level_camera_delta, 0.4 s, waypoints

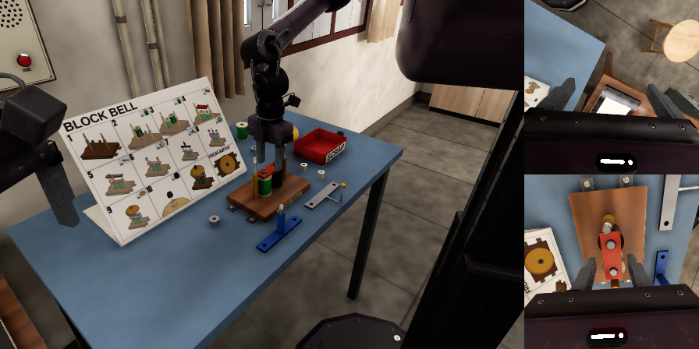R 19 456 742, 0 100 0, 75 0 -66, 47. L -220 225 205, 0 100 0, -29 0 -96, 110. Base. Camera 1382, 0 56 83, 100 0 0

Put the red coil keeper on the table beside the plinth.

R501515499500500500500 L500500500500500500500 B500500500
